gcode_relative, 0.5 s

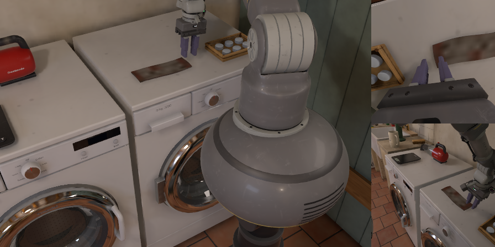R 606 -143 891, 0 9 -100, 3 100 9, 28. Camera -498 540 1612, 67 -40 -63, -52 -85 -1

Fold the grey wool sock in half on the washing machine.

G91 G1 X-1.0 Y10.2 Z-20.8
